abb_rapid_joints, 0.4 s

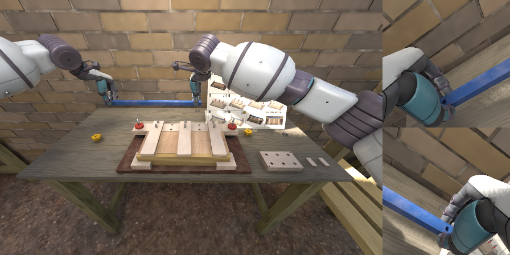R joints 124 21 -75 91 56 -85 59, 851 81 147, 1 0 -100, 99 15 1, 17, tips 21 39 153, 29 76 155, 6 77 155. L joints 146 74 -101 100 75 -66 37, 788 501 149, 1 0 -100, -99 -14 -1, 17, tips 22 -40 153, 31 -77 154, 6 -77 154. Torso joints 281. Camera 264 13 425, 79 12 -60, 15 -99 0
T_ROB_R: MoveAbsJ [123.9,20.7,-74.8,91.3,55.7,-85.2,58.6], vmax, fine, tool0;
T_ROB_R: g_MoveTo 17.0;
T_ROB_R: Set_thumb [21.4,39.2,152.6];
T_ROB_R: Set_index [29.1,76.3,154.9];
T_ROB_R: Set_middle [6.2,76.9,154.6];
T_ROB_L: MoveAbsJ [145.7,73.9,-101.5,99.6,74.7,-65.7,37.4], vmax, fine, tool0;
T_ROB_L: g_MoveTo 17.1;
T_ROB_L: Set_thumb [21.8,-39.6,153.0];
T_ROB_L: Set_index [30.6,-76.8,154.4];
T_ROB_L: Set_middle [5.8,-77.4,154.4];
Set_torso [281.5];

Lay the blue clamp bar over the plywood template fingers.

T_ROB_R: MoveAbsJ [124.4,27.4,-73.4,99.3,58.4,-87.6,59.2], vmax, fine, tool0;
T_ROB_R: g_MoveTo 2.4;
T_ROB_R: Set_thumb [24.2,64.0,143.7];
T_ROB_R: Set_index [28.9,58.2,148.7];
T_ROB_R: Set_middle [6.0,68.3,151.0];
T_ROB_L: MoveAbsJ [147.5,74.6,-100.7,107.9,73.2,-70.1,44.4], vmax, fine, tool0;
T_ROB_L: g_MoveTo 2.1;
T_ROB_L: Set_thumb [24.4,-65.5,144.0];
T_ROB_L: Set_index [29.8,-59.9,148.4];
T_ROB_L: Set_middle [6.1,-68.4,151.2];
Set_torso [278.8];
